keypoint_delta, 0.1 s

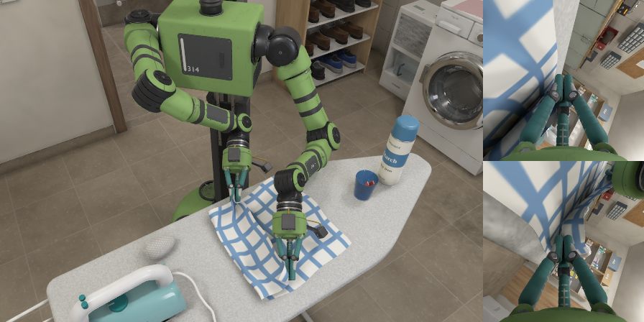R -18 846 693, -4 43 -90, 79 -55 -29, 4. L 111 845 470, -4 43 -90, 78 -55 -30, 3. Camera 1757, 0 71 71, 100 0 0

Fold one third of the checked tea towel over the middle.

R500500500503497498496502501 L500500500496502501503497498
